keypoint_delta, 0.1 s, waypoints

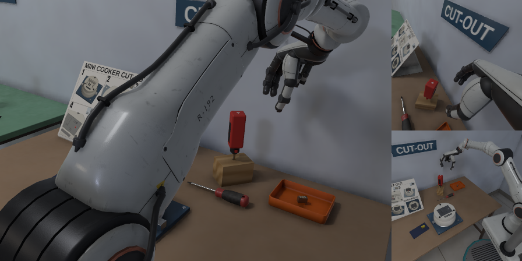R 239 302 970, -21 97 10, -7 -11 99, 79, tips 22 16 176, 33 116 178, 9 117 178, -14 57 94, -31 56 84. Base. Camera 590, 2 39 92, 100 -5 0

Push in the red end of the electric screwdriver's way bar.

done
